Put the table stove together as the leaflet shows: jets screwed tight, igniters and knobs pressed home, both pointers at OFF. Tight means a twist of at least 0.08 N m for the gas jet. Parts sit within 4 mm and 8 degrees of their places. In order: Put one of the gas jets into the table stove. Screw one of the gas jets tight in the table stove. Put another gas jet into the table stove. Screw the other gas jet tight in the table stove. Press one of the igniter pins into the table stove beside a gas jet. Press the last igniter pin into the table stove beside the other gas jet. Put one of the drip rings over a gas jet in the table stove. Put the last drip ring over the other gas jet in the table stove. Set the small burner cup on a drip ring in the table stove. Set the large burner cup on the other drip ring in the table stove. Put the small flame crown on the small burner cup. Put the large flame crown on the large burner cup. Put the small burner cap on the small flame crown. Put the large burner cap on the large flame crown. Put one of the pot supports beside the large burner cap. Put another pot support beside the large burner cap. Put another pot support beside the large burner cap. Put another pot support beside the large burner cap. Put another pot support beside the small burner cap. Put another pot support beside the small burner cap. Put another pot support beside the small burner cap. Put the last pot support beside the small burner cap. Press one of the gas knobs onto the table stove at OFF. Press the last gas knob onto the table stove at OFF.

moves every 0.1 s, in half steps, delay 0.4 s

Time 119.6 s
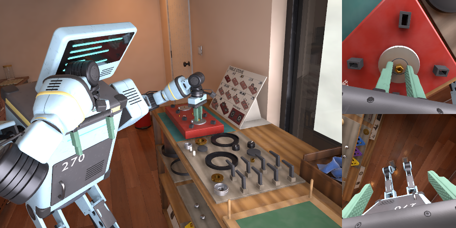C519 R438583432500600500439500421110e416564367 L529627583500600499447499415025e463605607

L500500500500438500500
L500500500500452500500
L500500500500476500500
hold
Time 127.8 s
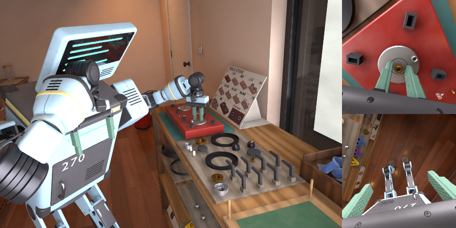C519 R438583432500600500439500421110e416564367 L529627583499600500410499543026e463604607

L501500497500438500500
L502500499500438500500
L500500500500438500500
L500500500500436500500
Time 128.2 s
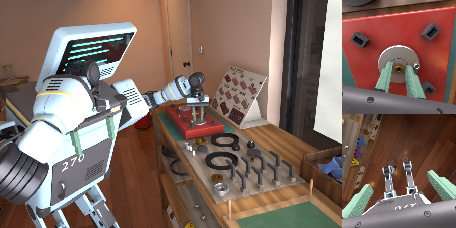C519 R438583432500600500439500421110e416564367 L529627584499600500400499498026e463604607

L500500500500436500500
L500500500500438500500
L498500501500438500500
L500500500500438500500
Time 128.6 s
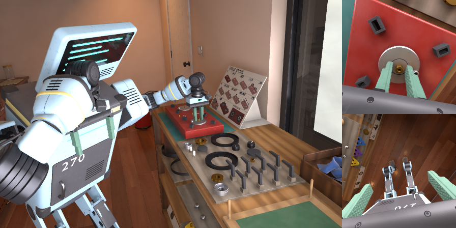C519 R438583431500600500439500421110e416564367 L529627583499600499412499453026e463605607

L500500500500438500500
L500500500500438500500
L500500500500438500500
L500500500500438500500
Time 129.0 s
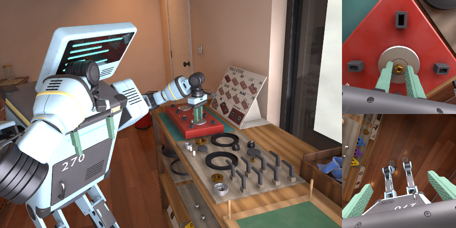C519 R438583431500600500439500421110e416564367 L529627583500600499442499418026e463605607

L500500500500438500500
L500500500500452500500
L500500500500476500500
hold
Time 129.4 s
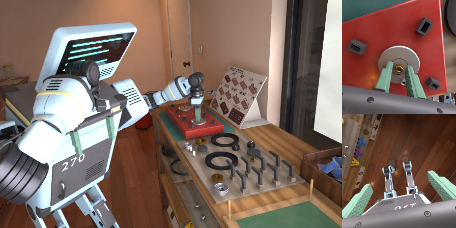C519 R438583432500600500439500421110e416564367 L529627583500600499485499401026e463605607

hold
hold
hold
hold
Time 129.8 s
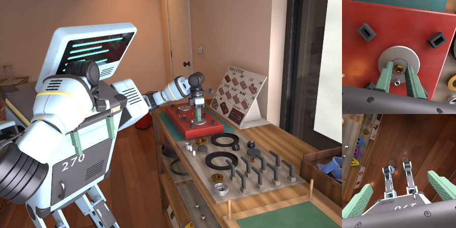C519 R438583432500600500439500421110e416564367 L529627583500600499513499401026e463605607

hold
L500500500500500500495
hold
L500500500500500500495
hold
L500500500500500500495
hold
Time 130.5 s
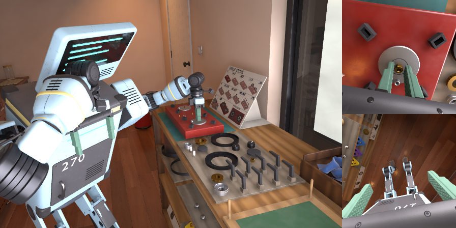C519 R438583432500600500439500421110e416564367 L529627583500600499513499401021e463605607

hold
hold
L500500500500500500496
L500500500500500500505
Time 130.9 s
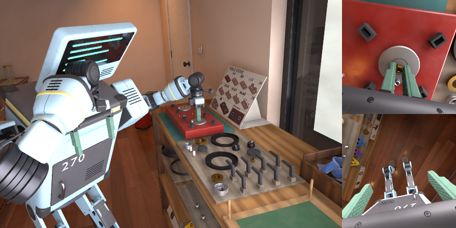C519 R438583432500600500439500421110e416564367 L529627583500600499513499401014e463605607

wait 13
L500500500500518500500
L500500500500550500500
L500500500500572500500
L500500500500580500500
L500500500500580500500
L500500500500580500500
L500500500500580500500
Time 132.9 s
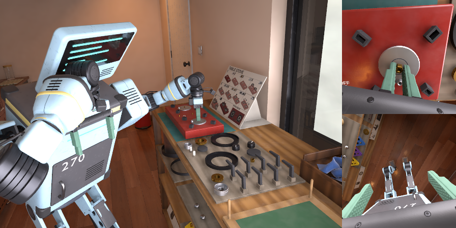C519 R438583431500600500439500421110e416564367 L529627583500600499481499402014e463605607

L501500502500580500500
L501500502500580500500
L500500500500582500500
L500500500500582500500
